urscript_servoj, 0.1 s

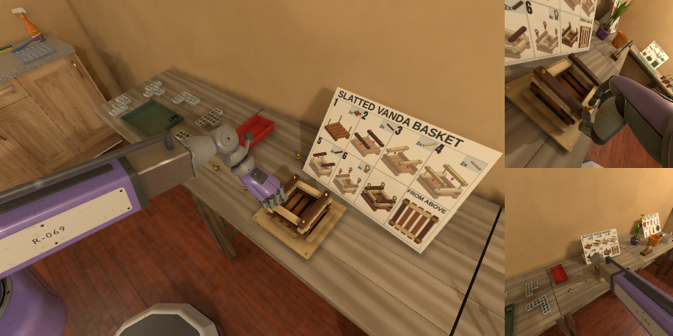R joints 16 78 94 -37 -71 85, 607 -267 879, 1 1 -100, -1 -100 -1, 0, tips 19 34 107, 19 61 106, 6 36 87, -9 32 78, -18 32 70. Torso joints 697. Base. Camera 262 -527 1485, 51 45 -73, 54 -83 -14
servoj([0.2858, 1.3671, 0.094, -0.6426, -1.2321, 1.4771])
rq_move(255)
set_thumb([0.019, 0.034, 0.107])
set_index([0.019, 0.061, 0.106])
set_middle([0.006, 0.036, 0.087])
set_ring([-0.009, 0.032, 0.078])
set_little([-0.018, 0.032, 0.070])
set_torso([0.697])
set_base([0.000, 0.000, 0.0000])

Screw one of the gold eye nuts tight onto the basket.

servoj([0.2657, 1.3846, 0.147, -0.6199, -1.5554, 1.8574])
set_thumb([0.018, 0.042, 0.102])
set_index([0.020, 0.055, 0.102])
set_middle([0.006, 0.035, 0.085])
set_ring([-0.009, 0.031, 0.076])
set_little([-0.017, 0.032, 0.069])
set_base([0.000, 0.000, 0.0001])
